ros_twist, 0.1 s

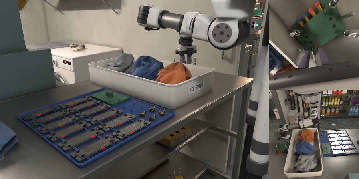R 474 -487 81, 0 1 -100, -67 -74 0, 30. Base. Camera 205 821 403, 39 -86 -33, -91 -40 -3

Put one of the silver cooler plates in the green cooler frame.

twist: {linear: {x: 0.011, y: 0.034, z: 0.213}, angular: {x: 0.00, y: 0.00, z: 0.00}}
gripper: {position: 0.030}
cmd_vel: {linear: {x: 0.000, y: 0.000}, angular: {z: 0.00}}
